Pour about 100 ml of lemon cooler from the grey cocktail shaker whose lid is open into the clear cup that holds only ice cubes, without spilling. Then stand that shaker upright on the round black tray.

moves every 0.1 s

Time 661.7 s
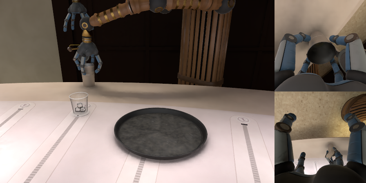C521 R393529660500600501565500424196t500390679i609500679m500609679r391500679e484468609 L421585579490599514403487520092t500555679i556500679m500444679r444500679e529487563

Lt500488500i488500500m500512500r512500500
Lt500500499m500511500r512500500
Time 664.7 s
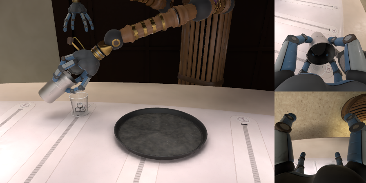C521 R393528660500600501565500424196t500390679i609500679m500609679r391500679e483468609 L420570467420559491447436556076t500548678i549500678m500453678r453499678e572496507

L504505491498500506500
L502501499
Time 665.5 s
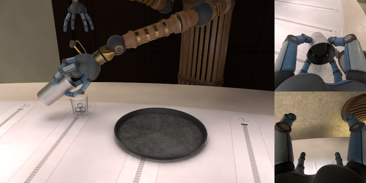C521 R393528660500600501565500424196t500390679i609500679m500609679r391500679e483468609 L420571465417555490450435557076t500548678i549500678m500453678r453499678e574502506

hold
hold
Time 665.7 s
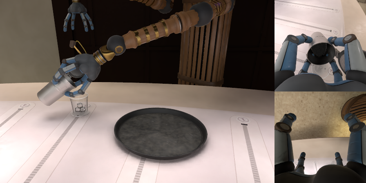C521 R393529660500600501565500424196t500390679i609500679m500609679r391500679e483468609 L420571465417555490450435557076t500548678i549500678m500453678r453499678e574502506

hold
hold
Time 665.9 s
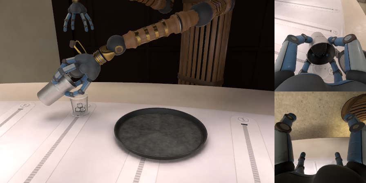C521 R393528660500600501565500424196t500390679i609500679m500609679r391500679e483468609 L420571465417555490450435557076t500548678i549500678m500453678r453499678e574502506

hold
hold
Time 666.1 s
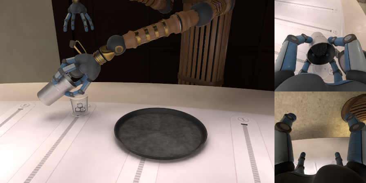C521 R393528660500600501565500424196t500390679i609500679m500609679r391500679e483468609 L420571465417555490450435557076t500548678i549500678m500453678r453499678e574502506

hold
hold
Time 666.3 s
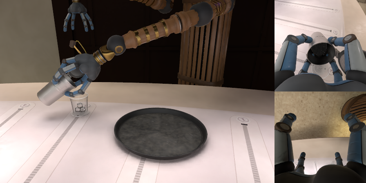C521 R393528660500600501565500424196t500390679i609500679m500609679r391500679e483468609 L420571465417555490450435557076t500548678i549500678m500453678r453499678e574502506

hold
L503497503499500503500i458499480m504540481r539506481
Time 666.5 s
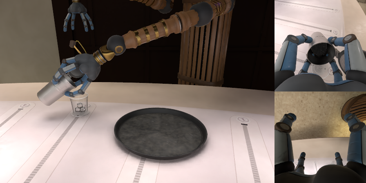C521 R393528660500600501565500424196t500390679i609500679m500609679r391500679e483468609 L420571465417555490450435557076t500548678i549500678m500453678r453500678e574502506

L504497503498500506500
L505497503497500508500
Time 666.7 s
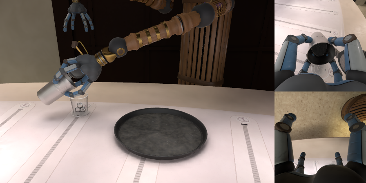C521 R393529660500600501565500424196t500390679i609500679m500609679r391500679e483468609 L420571465415552490452434558076t500548678i549500678m500453678r453500678e576503505

L505496503497500510500
L504497504497500510500
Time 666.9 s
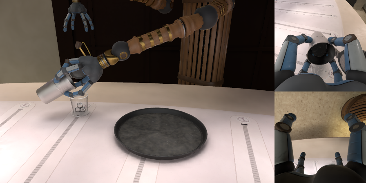C521 R393528660500600501565500424196t500390679i609500679m500609679r391500679e483468609 L421571465412546489457432559076t500548678i549500678m500453678r453500678e579506504

L504497504497500510500
L504496504498500508500
